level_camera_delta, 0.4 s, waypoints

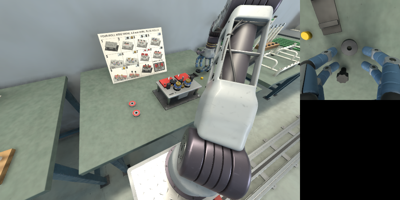R 403 409 712, 0 100 1, -25 -1 97, 52, tips 18 -34 147, 18 33 146, -18 33 146, -18 -33 146. Base. Head -24 48. Camera 443, 0 74 67, 100 0 0

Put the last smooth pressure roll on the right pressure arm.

R500516500500499500501t500500500i500500501m500499500r500500500 B500499500 E499500
